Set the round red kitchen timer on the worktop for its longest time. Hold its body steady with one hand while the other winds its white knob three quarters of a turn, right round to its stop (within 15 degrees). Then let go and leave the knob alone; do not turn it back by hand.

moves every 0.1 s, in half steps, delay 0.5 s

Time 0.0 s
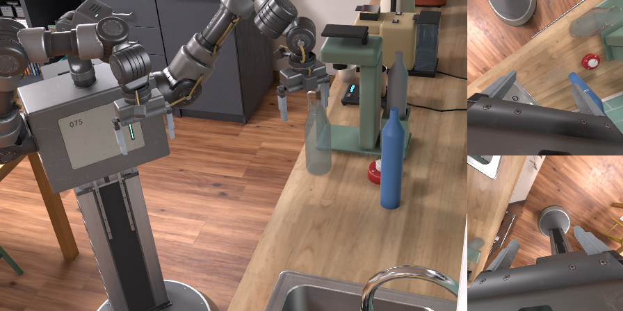C535 R423715572500600500409500458110e355645577 L521725609500600500591500542110e497653668

hold
R500504500 L500504500
R500516500e500516500 L500516500e500516500
R500532500e500532500 L500532500e500532500
R500546500e499546498 L500548500e501546502
R500556500e500550493 L499556498e507552502
R500554500e500550493 L499554498e504550502
R499548498e500548497 L500548500e500548500
R497546500e498546501 L498544501e498546501
R497548500e498546501 L498546501e500548500
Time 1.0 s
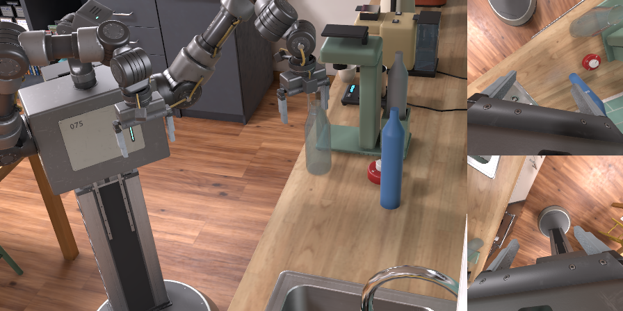C535 R423718572500600500409500458110e355648577 L521728610500600500591500542110e497656669

R498546501e500546500 L498546501e500546500
R500544500e500546500 L500546500e500546500
R500544500e501546502 L500544500e500544500
R500538500e500542507 L500536500e496542498
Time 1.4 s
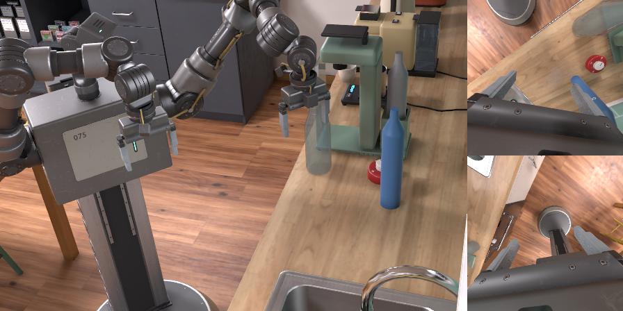C535 R424728572500600500409500458110e355657576 L521739609500600500591500542110e498666669

R500524500e500532510 L500522500e493530498
hold
hold
hold
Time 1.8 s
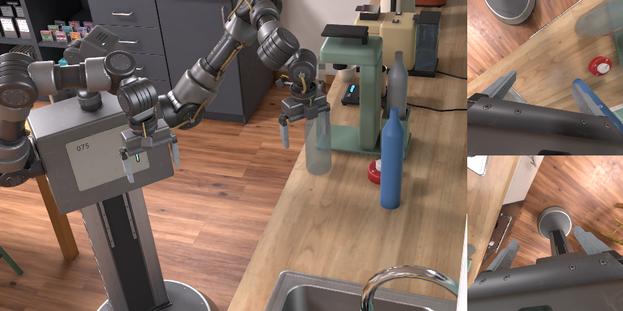C535 R423737572500600500409500458110e355666576 L521748609500600500591500542110e498675669

hold
hold
R504496499500502497460 L505506504502506496500
R508490497502506496460 L512514509504514492500
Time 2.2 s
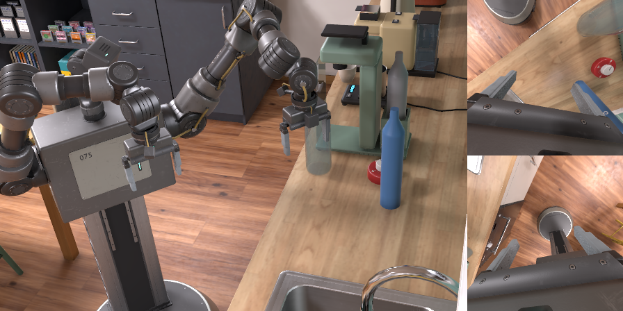C535 R423742572500600500409500458110e355672577 L521753609500600500591500542110e497681668

R517480493502510493460 L526528515508530484500
R529474489503516490467 L538540521511542477500
R541466485505522486500 L551554529517556470500
R549460482507526482500 L559564536527566465500
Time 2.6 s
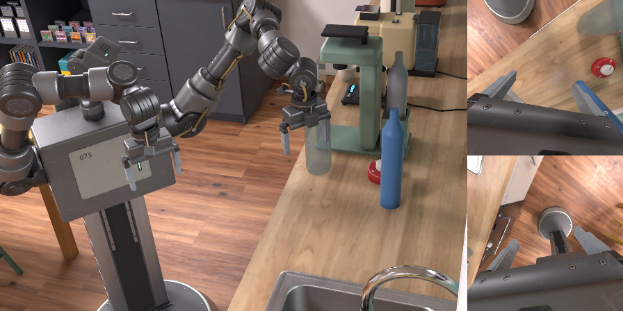C535 R423742572500600500409500458110e355672577 L521752609500600500591500542110e497681668

R552454479509528478500 L564568540534572465500
R553456478509530478500 L565568537538570464500
R555456477513532478500 L565568537542570466500
R558458477515534476500 L566566538548568467500
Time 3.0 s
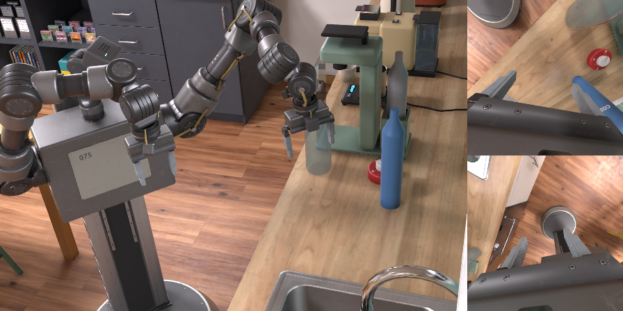C535 R426739571504600501407504464064e356672577 L526757612510599504596490525110e497681668

R559460476517536475500 L567564540553564471500
R558462474519538476500 L569562539559560472500e540548440
R558466474523538473500 L570560540563556471500e546562434
R559472476524538475500 L570556538563552474500
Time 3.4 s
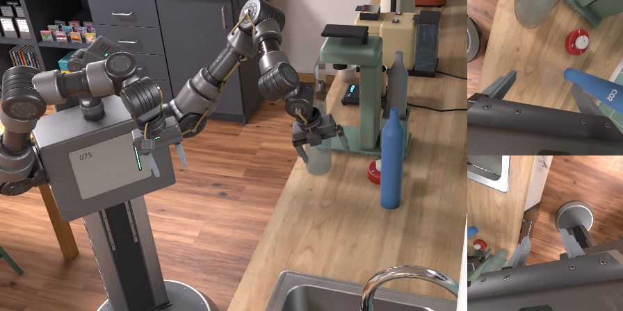C535 R436731567517598505403518482060e358674576 L538770619535593513592468477110e499683665

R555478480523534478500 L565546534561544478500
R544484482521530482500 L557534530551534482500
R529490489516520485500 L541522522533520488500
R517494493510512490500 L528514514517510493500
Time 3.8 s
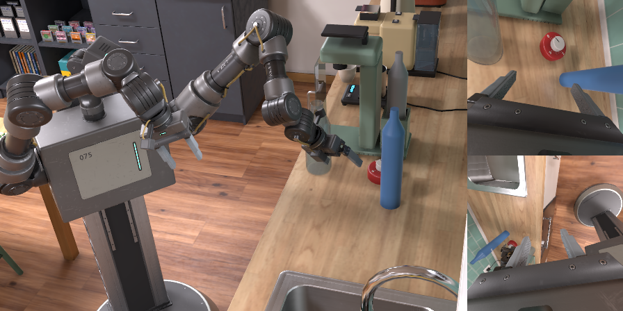C535 R447723563534594510406533508060e361678572 L550782627560577522565469431110e504688655

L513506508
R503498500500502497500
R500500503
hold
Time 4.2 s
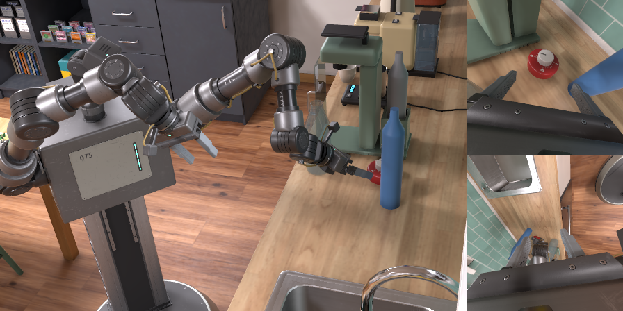C535 R458718559549586514416542535060e363683565 L563792633577557528537494407110e511699643

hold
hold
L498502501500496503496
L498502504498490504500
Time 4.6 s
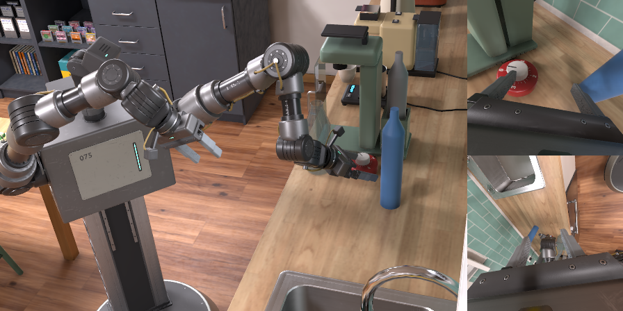C535 R460718558554583515420544541060e363685563 L567794635580553528533500406110e513703641

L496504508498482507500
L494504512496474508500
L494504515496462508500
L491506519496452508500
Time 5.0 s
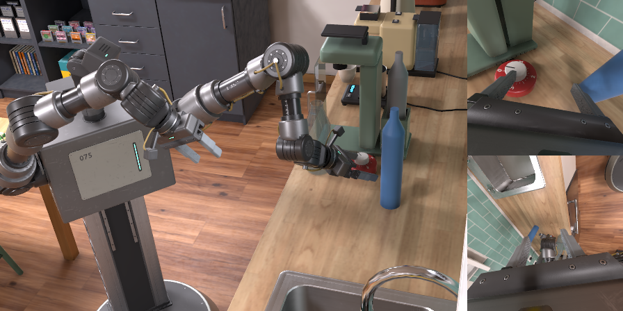C535 R460718558554583515421544541060e363685562 L567794635580553528533500406110e513703641

L491510522496446508500
L492512526496442505500
L495516531498440501500e501528454
R500500500 L499520538503444498500e501538447
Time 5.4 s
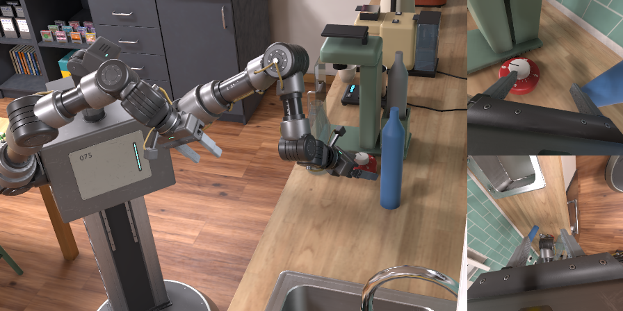C535 R460718558554583515421544541060e363685562 L566795636576555534541500409106e512703640

L504524546513456490500e504554442
L510528550522472486500
L514526546528490484500
L515520536526504485500
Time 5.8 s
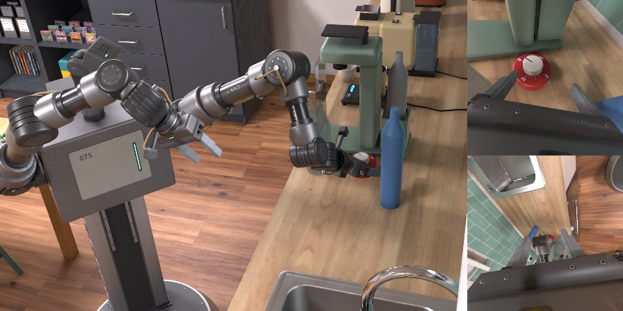C535 R460718558554583515421545541060e363685562 L565796641556561556571500430106e513706635

L511512522522510489500
L506506511514508492460
L501502504508504497460
L501500502502502499460
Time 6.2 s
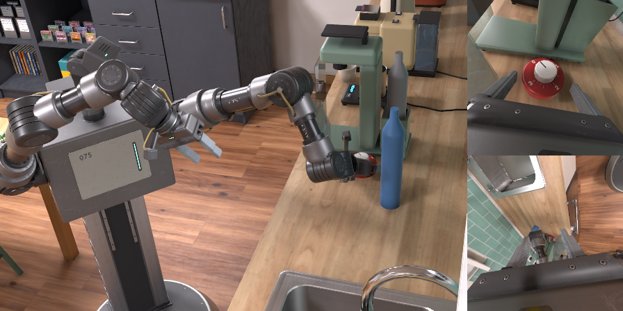C535 R460718558554583515421545541060e363685562 L565801649539554575589500454106e514716625

L500500500500502500460
L500500500500500500490
L498500501500500500490
L498500501500500500490
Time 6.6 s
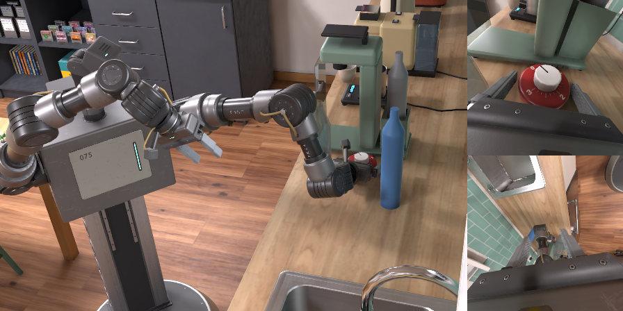C535 R460718558554583515421544541060e363685562 L567804654545539581588500452106e514725619

hold
hold
hold
L500500500
hold
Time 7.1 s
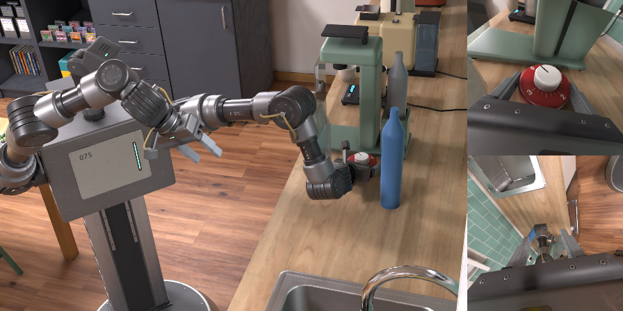C535 R460718558554583515421544541060e363685562 L568804654545538581587500451093e514726618

hold
L502486499498500501500
L505472496495500504500
L510458493486504508500
L512450486475512513500
L512436476467526522500
L510424463465540526500
L498406447475556521500
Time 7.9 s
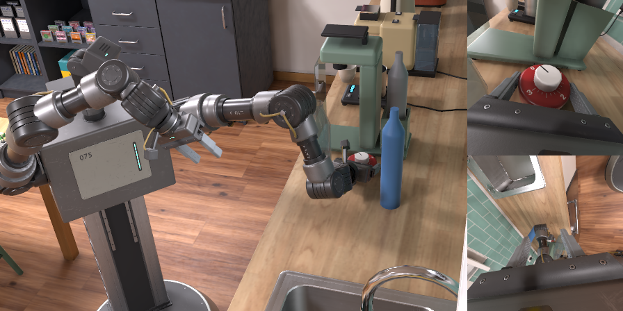C535 R460718558554583515420544541060e363685562 L568803654545539580587500451093e514725618

L484394432490568507500
L468390419504574492500e446418565
L457398415511574482500e450436550
R498496494 L449406408509574476500e450446540
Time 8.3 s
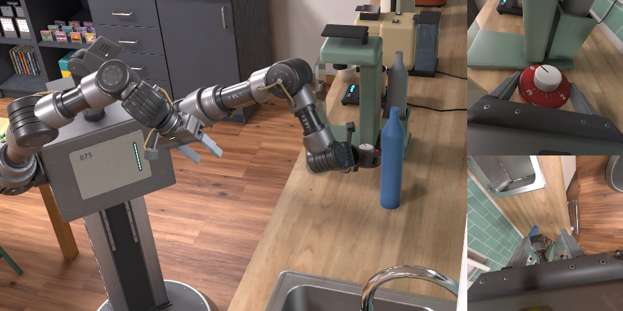C535 R461718558554583515420544541060e363685562 L570793651548557567581501441093e513710631

R500494490500502497500 L444412404507574475500e449448538
R500488480501502494500 L435418399503574478500e470468557
R499484468502502489500 L426424393500574480500e488486571
R502480452504504485500 L422432384496576485500e499498580
